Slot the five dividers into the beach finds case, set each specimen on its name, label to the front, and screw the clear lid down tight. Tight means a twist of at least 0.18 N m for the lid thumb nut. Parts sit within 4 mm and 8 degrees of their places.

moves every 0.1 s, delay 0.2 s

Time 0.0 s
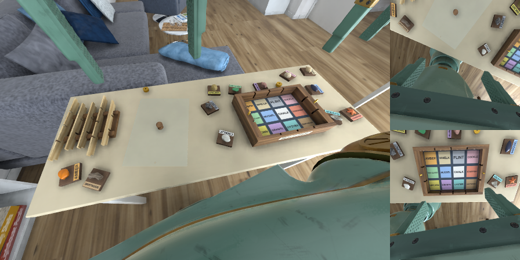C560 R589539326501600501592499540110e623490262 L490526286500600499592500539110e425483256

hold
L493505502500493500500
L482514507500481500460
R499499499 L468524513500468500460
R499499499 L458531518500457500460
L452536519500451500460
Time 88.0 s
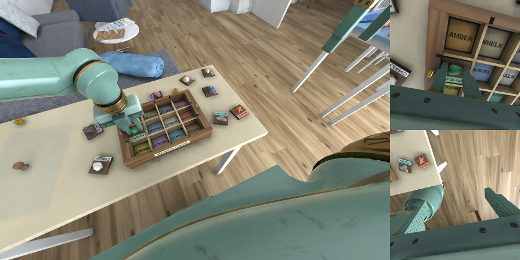C560 R588539326501600501592499540110e623490262 L453600305500600500592500540028e398523262

L500505499
hold
hold
L501501499499500500515
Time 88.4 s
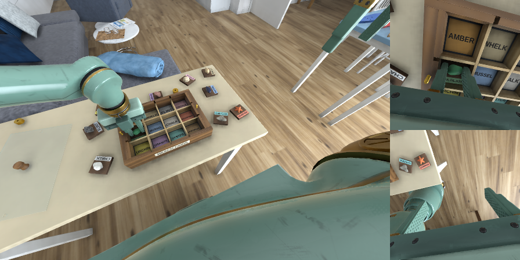C560 R589539326501600501592499540110e623490262 L453602305500600500592499540028e398524262

L501501499500500500506
hold
L500500500500500500500
hold
L499498500
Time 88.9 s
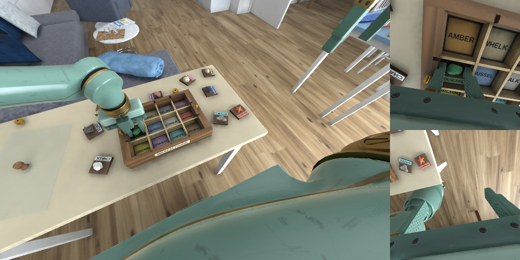C560 R588539326501600501592499540110e623490262 L453603305500600500592500540034e399524262

L500494500
L500489500
L500485499
L500483499
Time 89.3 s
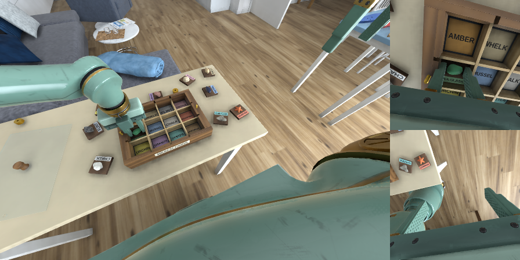C560 R589539326501600501592499540110e623490262 L453601305500600500592500540034e398523262

L497479500500492500500
L491473500500478500500
L480471500500464500512
L465475500500454500500
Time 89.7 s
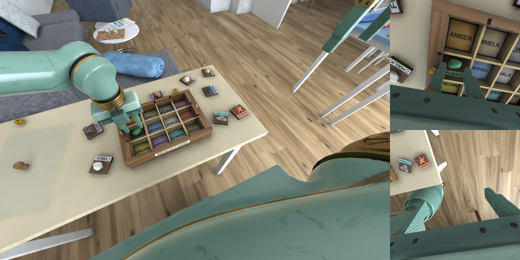C560 R588539326501600501592499540110e623490262 L452593305500600500588500547034e397518259

L454483501500448500500
L448491501500447500500
L448498501500447500500
L448503501500447500500
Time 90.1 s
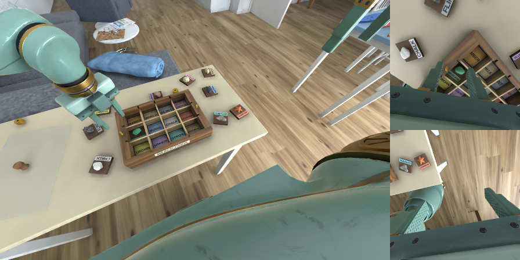C560 R589539326501600501592499540110e623490262 L437584306501600500538500593046e389516249

L451509501500450501500
L458516501500455501500
L470520500500462500500
L483521500500470500500
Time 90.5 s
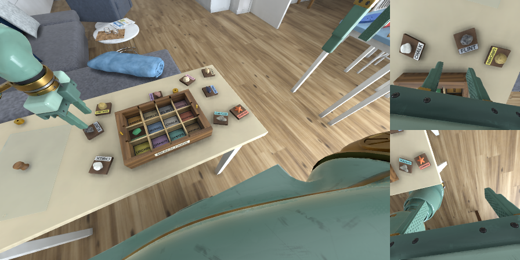C560 R589539326501600501592499540110e623490262 L416586307500600500465500594046e382521242

L492516500500480501500
L498508500500491501500
hold
hold
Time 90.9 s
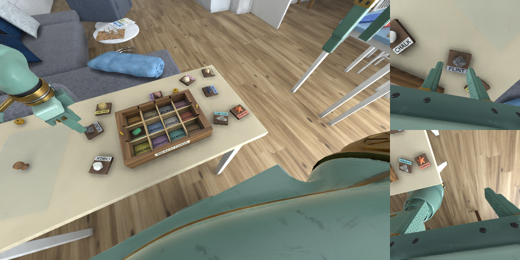C560 R589539326501600501592499540110e623490262 L409594307500600500432500573046e381526241

hold
L497510503500502500500
L495520506500503500500
L496522504
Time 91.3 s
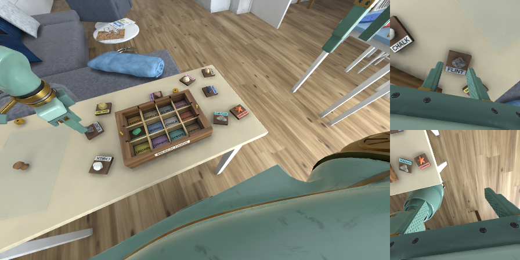C560 R588539326501600501592499540110e623490262 L408595308500600500432500574046e381526241

L499518502
L500514500
L500510499
L500505499
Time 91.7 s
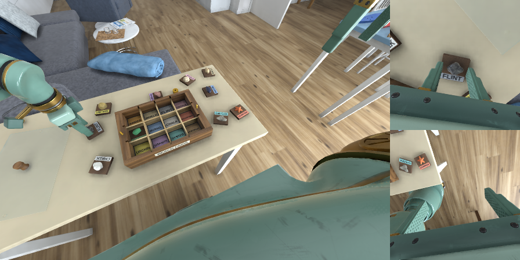C560 R588539326501600501592499540110e623490262 L407604309500600500434500575046e382531243

hold
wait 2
L500500500500500500460
L500500500500500500460
L500500500500500500464
